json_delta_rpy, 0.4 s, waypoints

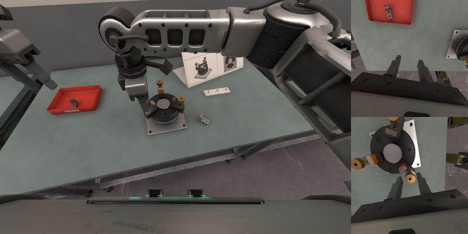R 378 104 996, 0 -1 -100, -98 -21 0, 37. L 369 370 1083, 0 0 -100, -1 -100 0, 45. Base. Head 0 55. Camera 112 0 1295, 57 0 -82, 0 -100 0

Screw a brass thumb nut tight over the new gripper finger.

{"right": {"position": {"x": -0.5, "y": -0.3, "z": 0.0}, "grip": 0.00}, "base": {"forward": -0.1, "left": 0.0, "turn_left": 0.0}}
